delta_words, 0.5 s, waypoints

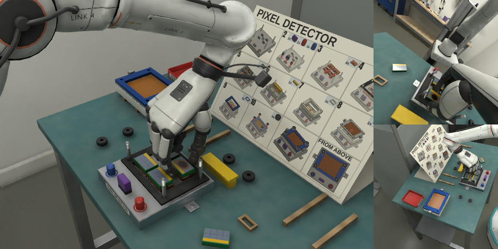R -18 558 626, 0 100 0, -81 0 -59, 17, tips 21 39 176, 22 94 178, 9 62 106, -14 57 94, -30 56 84. Base. Camera 611, -1 59 81, 100 2 0

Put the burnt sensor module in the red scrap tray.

R left 2 near 1 tipaway 0 close 6t501506499i501495499m500500498r500500498l501500499 B500500500
